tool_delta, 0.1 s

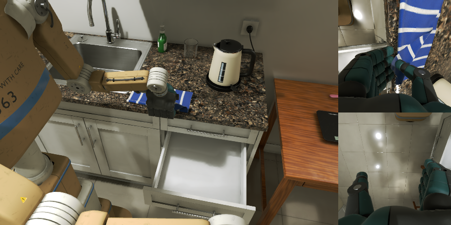R 103 752 167, 0 100 0, 20 0 98, 156, tips 0 -96 181, 43 93 184, 14 93 184, -14 93 184, -43 93 184. L -19 845 880, 8 91 40, 18 -41 90, 2, tips 0 15 180, 43 -13 184, 14 -13 184, -14 -13 184, -43 -13 184. Camera 1784, 0 71 71, 100 0 0

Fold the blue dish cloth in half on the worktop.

R500500500500500500500 L500500500500500500498t500495501i500498500m500498500r500498500l500499500
